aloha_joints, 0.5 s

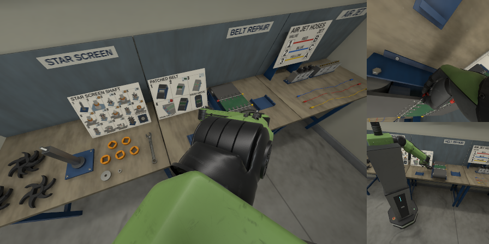R joints -26 51 82 -79 -29, 150 -656 108, -57 -82 -6, 37 -19 -91, 3, tips 15 36 124, 24 53 124, 6 55 125, -10 43 56. Torso joints 825. Base. Head -56 56. Camera 90 -59 788, 31 -46 -83, -83 -56 0
[-0.453, 0.882, 1.434, -1.380, -0.498, 0.03, 0.015, 0.036, 0.124, 0.024, 0.053, 0.124, 0.006, 0.055, 0.125, -0.010, 0.043, 0.056, 0.825, 0.000, 0.000, 0.000, -0.978, 0.980]

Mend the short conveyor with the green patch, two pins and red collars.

[-0.467, 0.889, 1.432, -1.365, -0.478, 0.00, 0.017, 0.058, 0.114, 0.020, 0.040, 0.118, 0.005, 0.044, 0.119, -0.010, 0.042, 0.056, 0.825, 0.000, 0.000, 0.000, -0.978, 0.980]
